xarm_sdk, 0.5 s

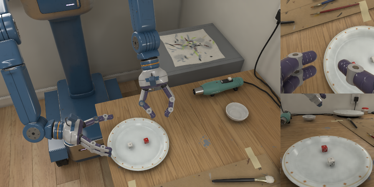R 659 69 72, 25 95 -16, 97 -24 7, 126, tips 0 -75 146, 12 74 147, -12 74 147. L 676 244 144, 62 2 -78, -25 -94 -22, 29, tips 0 24 145, 12 -23 146, -12 -23 146. Camera 1182 30 823, -65 19 -73, 28 96 0
right.set_servo_cartesian([658.6, 69.4, 72.2, 154.5, -80.0, 100.9])
right.set_gripper_position(850)
right.move_thumb(0.0, -74.9, 145.6)
right.move_index(11.5, 73.6, 146.7)
right.move_middle(-11.5, 73.6, 146.7)
left.set_servo_cartesian([676.3, 244.0, 144.2, -164.3, -35.4, -24.0])
left.set_gripper_position(195)
left.move_thumb(0.0, 23.6, 145.1)
left.move_index(11.5, -22.5, 146.4)
left.move_middle(-11.5, -22.5, 146.4)

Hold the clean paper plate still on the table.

right.set_servo_cartesian([660.1, 70.2, 66.2, 154.4, -79.9, 100.8])
left.set_servo_cartesian([687.6, 203.7, 83.9, -171.7, -19.8, -21.8])
left.set_gripper_position(204)
left.move_thumb(0.0, 23.9, 145.2)
left.move_index(11.5, -23.1, 146.5)
left.move_middle(-11.5, -23.1, 146.5)
